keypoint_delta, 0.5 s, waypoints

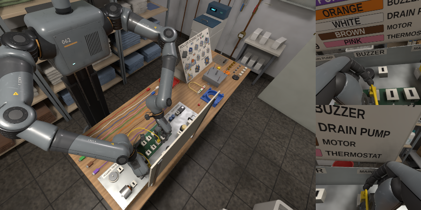R 10 802 219, 32 91 27, 41 13 -90, 12, tips 16 27 124, 25 66 125, 6 43 72, -13 40 64. L 71 800 368, -25 91 -34, -92 -11 37, 12, tips 16 -27 123, 25 -66 125, 6 -43 72, -13 -41 64. Base. Camera 858, 6 79 60, 100 -8 0

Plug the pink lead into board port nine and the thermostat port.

R498478497500499508503500500t500500500i500499500m500500502r500500503 L503475504493498499501499496t501499500i500499499m500500502r500500501 B500500500
